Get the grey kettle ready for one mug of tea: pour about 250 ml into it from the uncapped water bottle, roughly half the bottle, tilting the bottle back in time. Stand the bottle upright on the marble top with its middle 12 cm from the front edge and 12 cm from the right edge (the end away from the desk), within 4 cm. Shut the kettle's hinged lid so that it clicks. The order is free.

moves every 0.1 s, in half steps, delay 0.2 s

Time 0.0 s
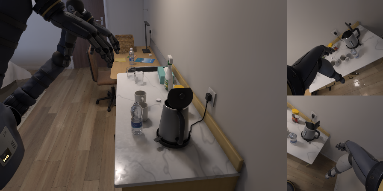C529 R461544378500600500599500511096t515488623i521606624m504606625r487607622l472604602e399559346 L454564474500600500401500489096t515512623i521394624m504394625r487393622l472396602e392580497

hold
L500502500
L500506500496498498500
L500512500492494493500e486510525
L498520500491490489500e475514538
L496530500487486485500e470526550
L498542498481484483500e472540556
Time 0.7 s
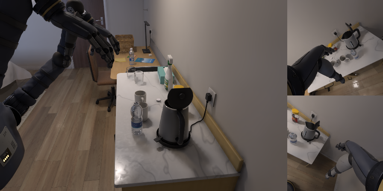C529 R462544377500600500599500510096t515488623i521606624m504606625r487607622l472604602e399559346 L455565473502600497401502487096t515512623i521394624m504394625r487393622l472396602e391581500

L498548496479482481500
L498552494477482478500
R500500498 L499554492477480478500
L497558492477480478500
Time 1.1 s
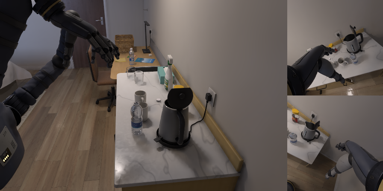C529 R461544378500600500599500511096t515488623i521606624m504606625r487607622l472604602e399559346 L455574472516598487404512475096t515512623i521394624m504394625r487393622l472396602e385589511

L499560492477480478500
L501562490477480478500
L499562488479480479500
L497560488479480479500
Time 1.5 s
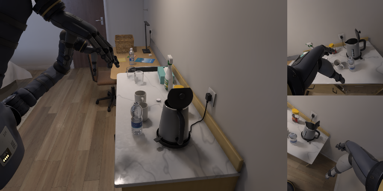C529 R461544377500600500599500511096t515488623i521606624m504606625r487607622l472604602e399559346 L455586470536590475412523458096t515512623i521394624m504394625r487393622l472396602e379602521

L497560488477480478500
L499562490477480478500
L501562490477480478500
L503562486477482478500t500499500i500501500m500501500r500501500
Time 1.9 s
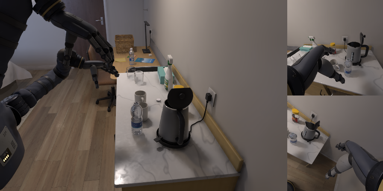C529 R461544377500600500599500511096t515488623i521606624m504606625r487607622l472604602e399559346 L455598468552579469423528443096t515512623i521394624m504394625r487393622l472396602e373612527

L503562486479482479500t500497501i500502501l500501500
L503558488479480479500t500491502i500504501m500503500r500502500l500501501
L503556488477480478500t500499500i500501500m500501500
L503556486477480478500i500501500m500502500r500502500l500502501
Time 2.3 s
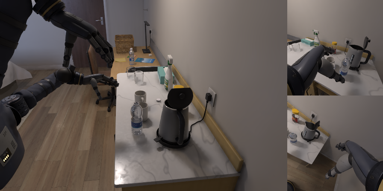C529 R461544377500600500599500511096t515488623i521606624m504606625r487607622l472604602e399559346 L456612465571561466439529426096t515511623i521396625m504394625r487394622l472396602e371620529

L505556486477480478500i500499500l500501501
L509554487478480476500t500501500i500501500m500502500r500502500l500501501e537536481
L509550487478480476500t500499501
L509546487479480479500t500498501i500502500m500502500r500502500l500502501
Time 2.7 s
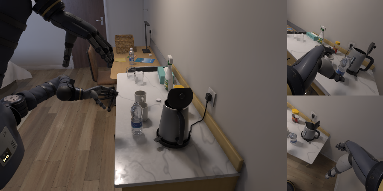C529 R461544377500600500599500511096t515488623i521606624m504606625r487607622l472604602e399559346 L458624462585543469456525414096t515509624i521397625m504396625r488396622l472398603e376628527

L511544489479480479500e543568465
L515542491477480478500i500501500e537586456
L517540493477480478500t500497501i500503501r500501500e529586456
L515534493479480479500t500493501i500505501m500502500l500498499e523578455
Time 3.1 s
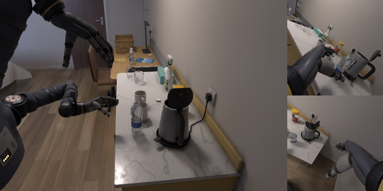C529 R461544377500600500599500511096t515488623i521606624m504606625r487607622l472604602e399559346 L460632460594525476471517406095t515508624i521399625m504398625r488398622l472400605e385639521

L513528493483482481500t500499500i500500501m500501500e517568457
L512522495487486485500e511558463
L512518497491492489500i500497499e502544474
L512514499i500500499e497530484
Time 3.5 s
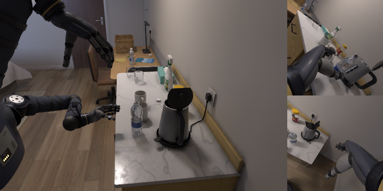C529 R461544377500600500599500511096t515488623i521606624m504606625r487607622l472604602e399559346 L464641459599505489489504401087t515503625i521402626m504400625r488399622l472401605e390656511

L508508501e497516492
Le498504498
hold
hold
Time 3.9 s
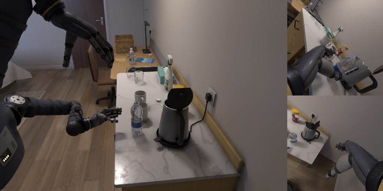C529 R461544377500600500599500511096t515488623i521606624m504606625r487607622l472604602e399559347 L466643459600500493493500400090t515506625i521404627m504400625r488399622l472400605e390663508

hold
L506500498500498500500
L512500499e503514486
L524500500500496500500e503524480
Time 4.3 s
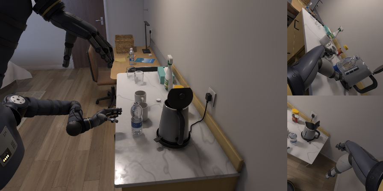C529 R461544377500600500599500511096t515488623i521606624m504606625r487607622l472604602e399559346 L466643459600500493493500400089t515506625i521404627m504400625r488399622l472400605e390663508

L534500500500494500500e508528470
L546498499500492500500e515532459
L558500498500492500500t500499500m500501500r500502500l500501500e518536449
L566506497500492500500i500497498e516538443
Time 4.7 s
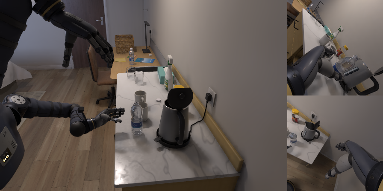C529 R461544377500600500599500511096t515488623i521606624m504606625r487607622l472604602e399559346 L471643459600500496496500400089t515506625i521404627m504400625r488399622l472400605e391668503

L566512499500494500500t500496500i500497498m500505500r500505500l500503501e514536443
L562520500e506536448
L556524504t500496500i500500498m500505500r500505500l499502501e503524462
L544520507t500496500i500503498m500505500r500505500l499501501
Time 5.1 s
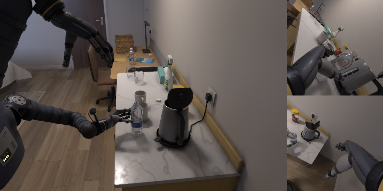C529 R461544377500600500599500511096t515488623i521606624m504606625r487607622l472604602e399559346 L485645458600500501501500400087t515505625i521405627m504401625r488401621l473405607e395675491

L534512506t500496500i500492498m500505500r500505500l499503501
L524506504t500496500m500505500r500505500
L516502501t500496500m500504500r500504500
L508498501
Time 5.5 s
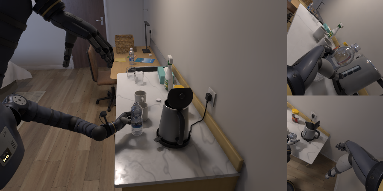C529 R461544377500600500599500511096t515488623i521606624m504606625r487607622l472604602e399559346 L495649460600500502502500400078t515499625i521405626m504408625r488408621l472408608e396678486

Lt500496500i500503501r500499500l500497499
Lt500482500i500511503m500505500l500498499
Lt500497500i500503500r500505500l500504501
Lt500498499m500505500r500505500l500508501
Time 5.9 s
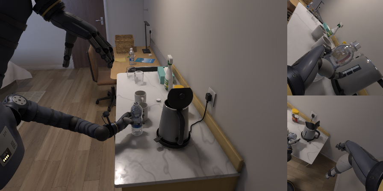C529 R461544377500600500599500511096t515488623i521606624m504606625r487607622l472604602e399559346 L498649460600500501501500400076t515495625i521398625m504412625r488411621l472410609e397678485

Lt500499499m500505500r500505500l500508501
Lt500498500m500505500r500505500l500505500
Lt500496500m500505500r500505500l500505500
Lt500497500i501495498m500505500r500505500l500505500
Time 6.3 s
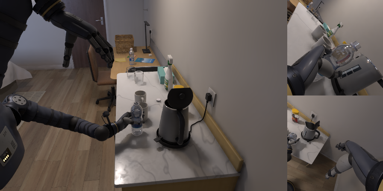C529 R461544377500600500599500511096t515488623i521606624m504606625r487607622l472604602e399559346 L498649460600500502502500400063t515489624i521405627m504417625r488415621l472416609e397678485

Lt500497500i501491498m500505500r500505500l501500500
Lt500497500m500505500r500505500l500498500
Lt500497500i500493498m500505500r500505500
Lt500497500m500505500r500505500
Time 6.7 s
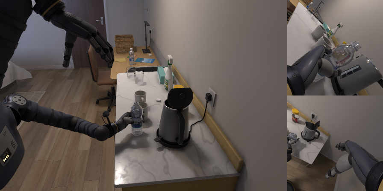C529 R461544377500600500599500511096t515488623i521606624m504606625r487607622l472604602e399559346 L498649460600500501501500400056t515485624i521405627m504423625r488420622l472420609e397678485

Lt500497500m500505500r500505500
Lt500501500m500505500r500505500
Lm500505500r500505500
Lm500505500r500505500
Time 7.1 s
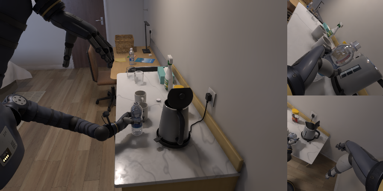C529 R461544377500600500599500511096t515488623i521606624m504606625r487607622l472604602e399559346 L498649460600500501501500400053t515482624i521398626m504429625r488426622l472417609e397678485

Lt500501500m500505500r500505500
Lm500505500r500505500
Lm500505500r499500500
Lm500505500r500499500
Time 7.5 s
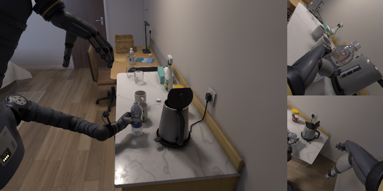C529 R461544377500600500599500511096t515488623i521606624m504606625r487607622l472604602e399559346 L498649460600500501501500400051t515483624i521398626m504436625r488433622l472417609e397678485

Lm500505500
Lt500492499i500502501m500502499r500490500l500501500
Lt502474494i500512502m500506496l500502500
Lt504460486i499521503m500510494l500503500
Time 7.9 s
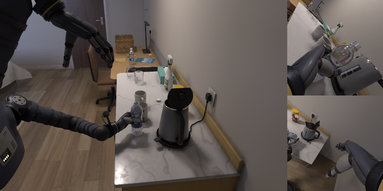C529 R461544377500600500599500511096t515488623i521606624m504606625r487607622l472604602e399559346 L498649460600500501501500400049t515484624i521398626m504441626r488433622l472417609e397678485

Lt503462485i499521502m500513493l500504500
L500496500t503468486i499517500m501515494r501507499
L500490500t501475489i500513500r501507499
L502476502t502475489i500511499m501514496l501504500
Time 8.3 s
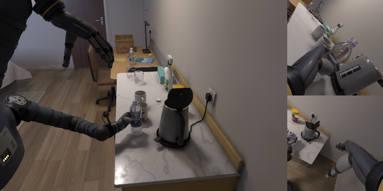C529 R461544377500600500599500511096t515488623i521606624m504606625r487607622l472604602e399559346 L498649460600500502502500400024t518465620i520412628m504440624r487423622l472418609e397678485

L506462504t502473488i500509499m500515495r500505499
L513454511r500504499l501504500e518476507
L523448520500504500500t503466484i501514496m502523493r500504499l501504501
L534444532500508500500
